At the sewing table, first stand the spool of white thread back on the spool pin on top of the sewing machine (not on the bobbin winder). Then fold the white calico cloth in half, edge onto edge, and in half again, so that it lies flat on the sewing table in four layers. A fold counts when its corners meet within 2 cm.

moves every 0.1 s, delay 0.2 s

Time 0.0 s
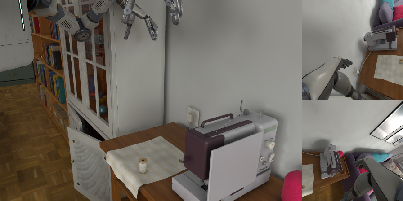C519 R498500396500600500598500479096t515488623i521606624m504606625r487607622l472604602e432478353 L488518508501600500402501522096t515512623i521394624m504394625r487393622l472396602e419513539

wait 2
Li501500500r500511501l500502501
Li502500500m501500500r500542494l502524507
Li502500500m502500500r502563467l506554496
Lr503550448l507561468
Ll505538455
Ll501511465
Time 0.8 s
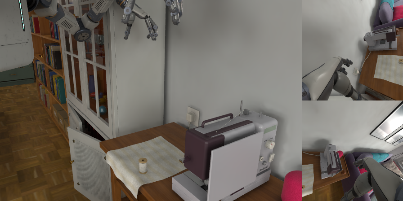C519 R498500396500600500598500479096t515488623i521606624m504606625r487607622l472604602e432478353 L488518508501600500402501521096t515512623i523395624m505394625r488438613l474424609e419513539

Ll500500486
Lr500500498l501500496
R500502500 L500502500r500499496l501499497
R500506500e500506500 L500506500l500499497e500506500
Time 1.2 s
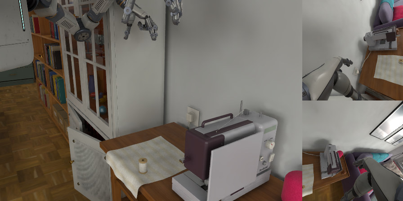C519 R498500396500600500598500479096t515488623i521606624m504606625r487607622l472604602e432478353 L488518508501600500402501521096t515512623i523394624m506394625r490461570l478462563e419513539

R500513500e500513500 L500512500r500500498l500499498e500513500
R500518500e500518500 L500518500r500500499e500518500
R500522500e500521499 L500523500e499522499
R500524500e500522499 L500524500e498523499
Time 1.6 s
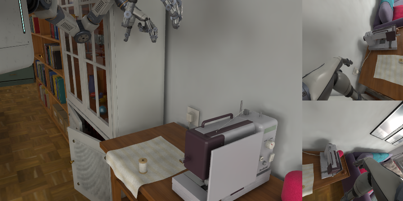C519 R498503396500600500598500479096t515488623i521606624m504606625r487607622l472604602e432481353 L488521508501600500402501521096t515512623i523394624m506394625r490460567l479461560e419516539

R500522500e500521500 L500521500e499521500
R500521500e500520500 L500521500e500521500
R500521500e500521500 L500522500e500522500
R500521500e500521500 L500522500e500521500
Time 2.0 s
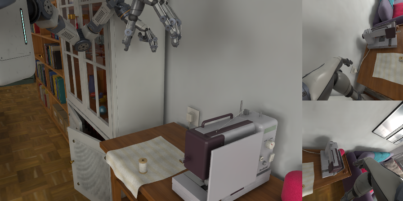C519 R498513396500600500598500479096t515488623i521606624m504606625r487607622l472604602e432490352 L488531508501600500402501521096t515512623i523394624m506394625r490460566l479461560e418526539

R500521500e500521500 L500521500e500520500
R500519500e500520500 L500519500e501519500
R500520500e500520500 L500520500e500520500
R500520500e500520500 L500520500e500520500
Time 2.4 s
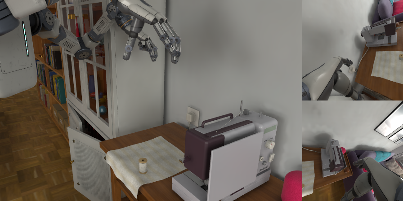C519 R498523396500600500598500479096t515488623i521606624m504606625r487607622l472604602e432500352 L488541508501600500402501521096t515512623i523394624m506394625r490460566l479461560e418535539

R500520500e500520500 L500519500e500520500
R500519500e500519500 L500519500e500519500
R500518500e500519500 L500519500e500519500
R500519500e500519500 L500519500e500519500
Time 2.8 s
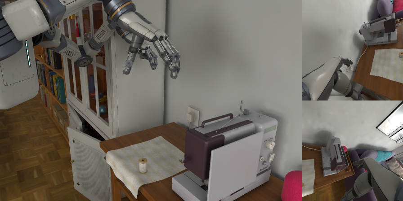C519 R498531396500600500598500479096t515488623i521606624m504606625r487607622l472604602e432508352 L488549508501600500402501521096t515512623i523394624m506394625r490460566l479461560e418544539

R500518500e500518500 L500517500e501518501
R500514500e501517501 L500514500e503516502
R500507500e501510501 L500507500e502509502
L500502500
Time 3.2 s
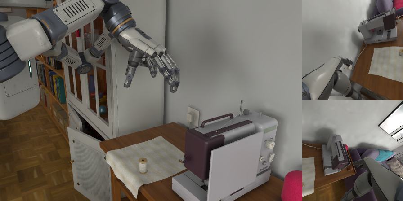C519 R498540396500600500598500479096t515488623i521606624m504606625r487607622l472604602e432517352 L488558508501600500402501522096t515512623i523394624m506394625r490460566l479461560e418552539

hold
hold
hold
hold
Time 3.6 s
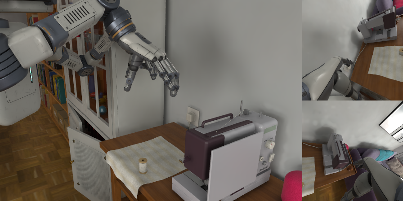C519 R498541396500600500598500479096t515488623i521606624m504606625r487607622l472604602e432519353 L488559508501600500402501521096t515512623i523394624m506394625r490460566l479461560e419554540

L502505490497499500500t500490501i500514501m500511500
L504511479493497500500t500488501i500515501m500512500
L507516468489495500500t500486501i501513500m500512500
L508520459486494499500t500496501i501500500m500502500
L508526452484493499500t500484501i500506501m500508500r500500498l500500498
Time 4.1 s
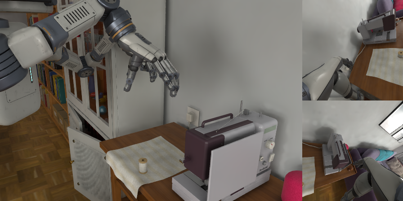C519 R498541396500600500598500479096t515488623i521606624m504606625r487607622l472604602e432519353 L488561505501600496402501520090t515507624i523403626m506400625r490460566l479461560e419556538

L508529450482492499500t500497500i500502500m500502500r500500499l500499500
L506531449479491499500t501486500i499509500m500507500r500500498l500500499
L503533451478491499500t500504499i500499499m500501500r500500501l500500501
L501535454477491499500
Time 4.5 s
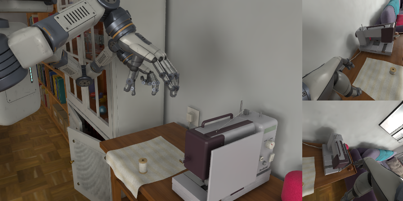C519 R498541396500600500598500479096t515488623i521606624m504606625r487607622l472604602e432519353 L492572483503596472401505508064t515491625i524413626m506411625r490460565l479461558e420567530

L500536457477490498500
L498537461478490499500
L496538463477490499500
L495536467478490499500t500501500
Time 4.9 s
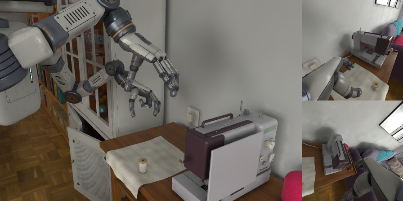C519 R498541396500600500598500479096t515488623i521606624m504606625r487607622l472604602e432519353 L493586462510581442401507492067t515494625i524412625m506412625r490460566l479461559e410582515

L494532472481491499500
L495524479485494499500e480503487
L497516486490496499500e491499500
L499509494495497500500e496499502
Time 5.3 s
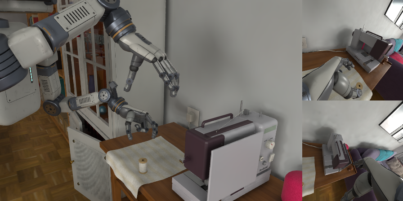C519 R498541396500600500598500479096t515488623i521606624m504606625r487607622l472604602e432519353 L491599447519561423402503479068t515495624i524412625m506412625r490460566l479461559e394589499

L499503498
hold
hold
hold
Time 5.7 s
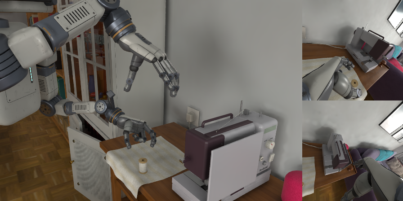C519 R498541396500600500598500479096t515488623i521606624m504606625r487607622l472604602e432519353 L490605442524550417404500473068t515495624i524412625m506412625r490460566l479461559e392589499

L501507497t500495500i500506500m500505500
L502514495
L501518493i500506500m500505500
L501520493t500496500i500505500m501505500
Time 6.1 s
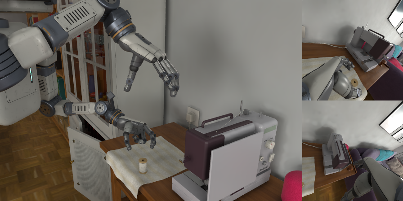C519 R498541396500600500598500479096t515488623i521606624m504606625r487607622l472604602e432519353 L490607441523550417404500473063t515493625i524415625m506414625r490460566l479461559e392589499

L501519493t500496500i500505500m501505500e505500501
L502517493t500496500i500505500m500505500e507500505
L502514495t500496500i500505500m500505500e506500503
L501512496t500496500i500504500m500505500e504500499
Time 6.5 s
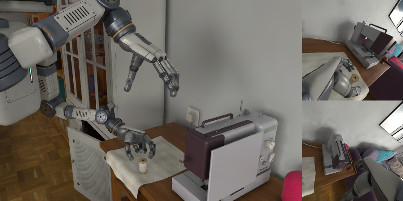C519 R498541396500600500598500479096t515488623i521606624m504606625r487607622l472604602e432519353 L491615438523550417404500473052t515488624i524422625m507420625r490460566l479461559e393590498

L500506498t500496500i500504500m500505500e501500498
L500502499t500496500i500504500m500505500e500501499
Lt500495500i500504500m500505500e500501500
Lt500495500i500504500m500505500
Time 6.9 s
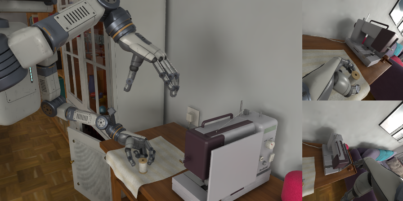C519 R498541396500600500598500479096t515488623i521606624m504606625r487607622l472604602e432519353 L491619437523550417404500473042t515484624i524426625m506426625r490460566l479461559e395590498

Lt500495500i500504500m500505500
Lt500495500i500504500m500505500
Lt500495500i500504500m500505500
Lt500499500i500504500m500506500
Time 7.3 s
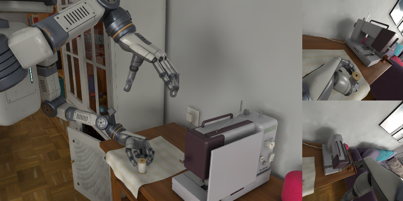C519 R498541396500600500598500479096t515488623i521606624m504606625r487607622l472604602e432519353 L491619436523550417404500473030t515477625i524432625m506433625r490460566l479461559e395590498

Lt500496499i500501500m500502499
Lt501486497i499504499m500505497r500500498l500500498
L500498500t502478494i499507498m499508496r500500497
L500489500t502477493i499509497m499510495l501500497
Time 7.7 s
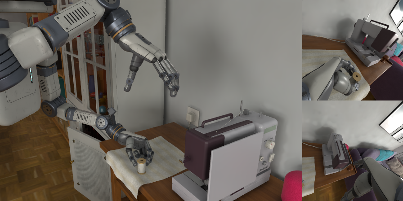C519 R498541396500600500598500479096t515488623i521606624m504606625r487607622l472604602e432519353 L491619437523550417404500473027t515477625i524434625m507435626r490460566l479461559e395590498

L501478500i499511497m499512496r500500497
L504467500t501479494r500500497l501499498e503499501
L508459501r500500497l501499498e509499502
L516454504500498500500m500512495r500500497l500500498e517501498
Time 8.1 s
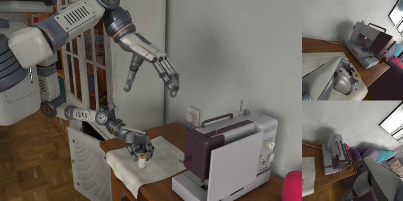C519 R498541396500600500598500479096t515488623i521606624m504606625r487607622l472604602e432519353 L491612437523550417404500473024t516474624i524434625m506435626r490460562l479461556e394590498

L524452507500497500500r500500497l500500498e527501494
L531449508500497499500e537499493
L534451508500496500500r499499498l500499498e542495493
L535451509500496500500
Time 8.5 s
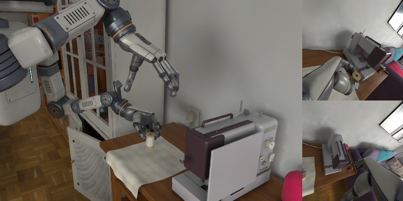C519 R498541396500600500598500479096t515488623i521606624m504606625r487607622l472604602e432519353 L500592439526550418405500470024t515474624i524435625m507435626r491460559l479460553e402590497

L535451509500496500500
L536454507500495500500r500499499l500499499
L538456505500494500500
L541460500500492500500e545475488
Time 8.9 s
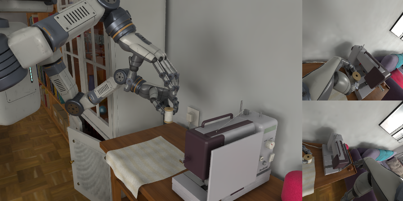C519 R498541396500600500598500479096t515488623i521606624m504606625r487607622l472604602e432519353 L515570442531550419407500464024t515474624i524435625m507435626r490459557l479459552e422586493

L544465496500491499500r500499499e543471491
L546471491500490499500e539467491
L547476488500489500500e536464488
L547481485500488500500e533462486
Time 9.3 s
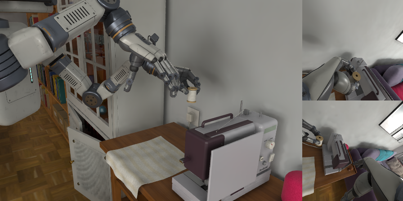C519 R498542396500600500598500479096t515488623i521606624m504606625r487607622l472604602e432519353 L534554441540550423411500454024t515474624i524435625m507435626r490458556l478458551e441575488

L546487482500487500500e529459485
L544491482500487499500e525457482
L540493484500488499500e519458474
L531495487500491499500
